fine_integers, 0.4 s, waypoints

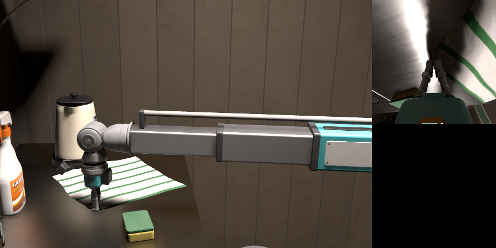R 538 -736 923, 2 0 -100, -86 -52 -1, 3. Camera 1208 135 1486, -73 -61 -30, -64 77 0
53764,-73577,92273,-27299,15386,-212,287

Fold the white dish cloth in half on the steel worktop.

53778,-73606,92258,-27196,15329,-335,504
